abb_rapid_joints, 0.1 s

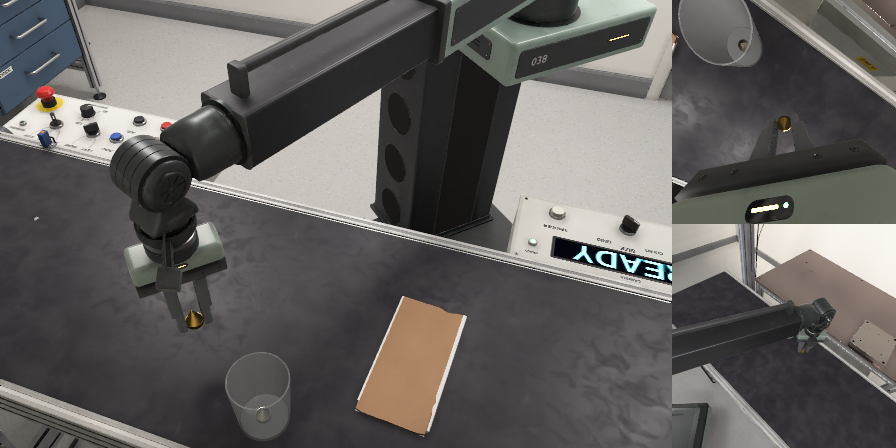R joints 69 336 0 -90 -69, 359 -799 881, 0 0 -100, 0 -100 0, 24. Torso joints 637. Camera 883 -828 1545, -64 30 -71, 43 90 -1
MoveAbsJ [68.8,336.1,0.0,-89.9,-68.8], vmax, fine, tool0;
g_MoveTo 23.6;
Set_torso [637.0];

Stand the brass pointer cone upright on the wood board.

g_MoveTo 13.6;
Set_torso [665.0];
